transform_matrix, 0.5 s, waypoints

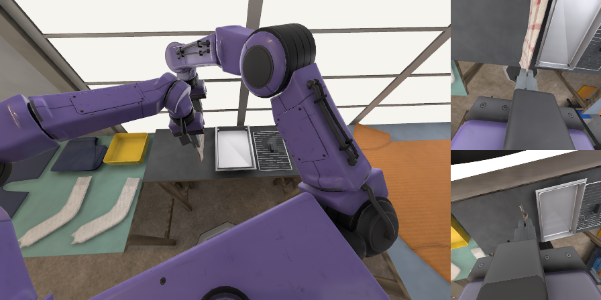R 600 -122 171, -5 -11 -99, -37 -92 12, 3. L 443 -58 172, -5 -11 -99, -37 -92 12, 3. Camera 114 -28 614, 49 -22 -84, -40 -92 0
right matrix: 0.927 -0.373 -0.049 0.600 -0.376 -0.920 -0.107 -0.122 -0.005 0.118 -0.993 0.171; gripper: 0.003
left matrix: 0.927 -0.372 -0.049 0.443 -0.375 -0.921 -0.105 -0.058 -0.006 0.116 -0.993 0.172; gripper: 0.003

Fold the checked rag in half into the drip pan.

right matrix: 0.927 -0.372 -0.058 0.592 -0.376 -0.918 -0.127 -0.140 -0.006 0.139 -0.990 0.172; gripper: 0.004
left matrix: 0.927 -0.372 -0.048 0.436 -0.375 -0.919 -0.125 -0.076 0.002 0.133 -0.991 0.174; gripper: 0.004
